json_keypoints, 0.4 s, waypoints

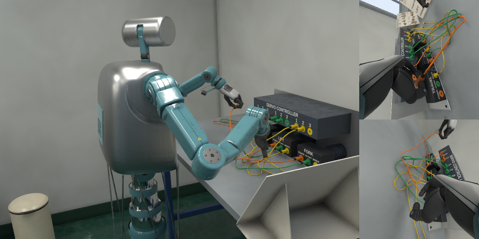R 453 -267 110, 23 -12 -97, 48 88 0, 12, tips 17 28 106, 17 66 108, 6 43 74. L 555 164 203, 45 20 -87, -40 92 0, 3, tips 18 -33 107, 19 -58 108, 7 -45 63. Base. Camera -268 -1443 653, 29 92 -26, 94 -32 -7
{"right": {"points": [425.4, -252.9, 225.7, 445.0, -281.3, 109.7, 460.3, -253.3, 109.8], "thumb": [17.4, 27.7, 106.5], "index": [17.4, 65.8, 107.8], "middle": [6.4, 43.5, 74.5]}, "left": {"points": [501.1, 140.1, 307.5, 550.5, 174.9, 203.2, 559.9, 153.5, 203.1], "thumb": [18.1, -32.9, 106.8], "index": [18.7, -58.0, 108.4], "middle": [6.7, -44.8, 63.0]}, "base": [0.0, 0.0, 0.000]}

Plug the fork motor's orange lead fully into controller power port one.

{"right": {"points": [424.9, -253.5, 225.5, 445.0, -282.2, 109.6, 460.1, -254.4, 109.7], "thumb": [17.3, 27.0, 106.2], "index": [17.4, 66.0, 107.5], "middle": [6.3, 43.4, 74.0]}, "left": {"points": [507.6, 149.7, 279.5, 564.9, 169.1, 175.4, 568.2, 149.4, 175.5], "thumb": [18.0, -42.3, 102.2], "index": [20.0, -49.0, 103.4], "middle": [6.7, -44.8, 64.3]}, "base": [0.0, 0.4, 0.000]}
